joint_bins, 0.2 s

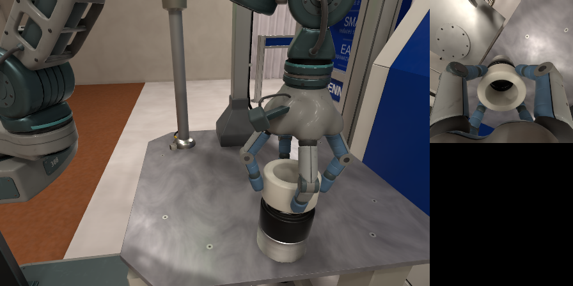R joints 27 -5 36 75 0 68 -101, 641 -244 137, 0 0 -100, 18 98 0, 81, tips 0 -49 157, 50 0 158, 0 51 158, -50 0 157. Torso joints 530. Camera 477 -564 380, 11 88 -45, 99 -13 -1

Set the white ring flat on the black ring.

128 128 129 130 128 124 128 106 128 128 128 128 128 128 128 128 128 128 128 128 128
